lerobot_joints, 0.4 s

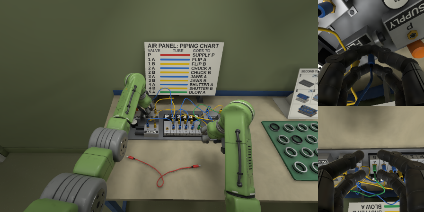R joints 5 -38 90 69 49 -129 -48, 487 -228 161, 31 1 -95, 0 100 1, 19, tips 18 -18 146, 18 18 146, -18 17 147, -18 -17 147. L joints -9 45 17 36 38 -102 -84, 719 70 82, 21 -15 -97, 57 82 0, 0, tips 18 5 145, 18 -4 145, -18 -7 146, -18 9 146. Torso joints 775. Base. Head 0 46. Camera 112 -1 743, 70 0 -72, 0 -100 0
{"right_j1.pos": 5.4, "right_j2.pos": -38.4, "right_j3.pos": 90.2, "right_j4.pos": 69.3, "right_j5.pos": 48.8, "right_j6.pos": -129.5, "right_j7.pos": -48.2, "right_grip.pos": 15, "right_thumb_x.pos": 18.4, "right_thumb_y.pos": -17.6, "right_thumb_z.pos": 146.5, "right_index_x.pos": 18.4, "right_index_y.pos": 17.6, "right_index_z.pos": 146.4, "right_middle_x.pos": -18.4, "right_middle_y.pos": 17.3, "right_middle_z.pos": 146.7, "right_ring_x.pos": -18.4, "right_ring_y.pos": -17.3, "right_ring_z.pos": 146.6, "left_j1.pos": -8.8, "left_j2.pos": 45.3, "left_j3.pos": 17.0, "left_j4.pos": 36.0, "left_j5.pos": 38.4, "left_j6.pos": -102.4, "left_j7.pos": -84.2, "left_grip.pos": 0, "left_thumb_x.pos": 18.2, "left_thumb_y.pos": 5.0, "left_thumb_z.pos": 145.0, "left_index_x.pos": 18.4, "left_index_y.pos": -4.4, "left_index_z.pos": 145.4, "left_middle_x.pos": -18.4, "left_middle_y.pos": -6.8, "left_middle_z.pos": 146.2, "left_ring_x.pos": -18.4, "left_ring_y.pos": 8.8, "left_ring_z.pos": 145.8, "t1.pos": 774.8, "forward.pos": 0.0, "left.pos": 0.0, "turn_left.pos": 0.0, "pan.pos": 0.0, "tilt.pos": 45.7}

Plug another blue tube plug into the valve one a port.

{"right_j1.pos": 5.3, "right_j2.pos": -37.8, "right_j3.pos": 90.1, "right_j4.pos": 68.7, "right_j5.pos": 48.8, "right_j6.pos": -129.5, "right_j7.pos": -48.1, "right_grip.pos": 15, "right_thumb_x.pos": 18.4, "right_thumb_y.pos": -17.2, "right_thumb_z.pos": 146.4, "right_index_x.pos": 18.4, "right_index_y.pos": 16.8, "right_index_z.pos": 146.2, "right_middle_x.pos": -18.4, "right_middle_y.pos": 17.1, "right_middle_z.pos": 146.7, "right_ring_x.pos": -18.4, "right_ring_y.pos": -17.8, "right_ring_z.pos": 146.8, "left_j1.pos": -8.8, "left_j2.pos": 46.5, "left_j3.pos": 14.7, "left_j4.pos": 34.6, "left_j5.pos": 37.0, "left_j6.pos": -99.9, "left_j7.pos": -85.5, "left_grip.pos": 0, "left_thumb_x.pos": 18.3, "left_thumb_y.pos": -17.9, "left_thumb_z.pos": 130.6, "left_index_x.pos": 18.4, "left_index_y.pos": 30.1, "left_index_z.pos": 120.8, "left_middle_x.pos": -18.4, "left_middle_y.pos": 30.0, "left_middle_z.pos": 121.1, "left_ring_x.pos": -18.4, "left_ring_y.pos": -27.0, "left_ring_z.pos": 122.1, "t1.pos": 774.2, "forward.pos": 0.1, "left.pos": 0.0, "turn_left.pos": 0.0, "pan.pos": 0.0, "tilt.pos": 45.8}
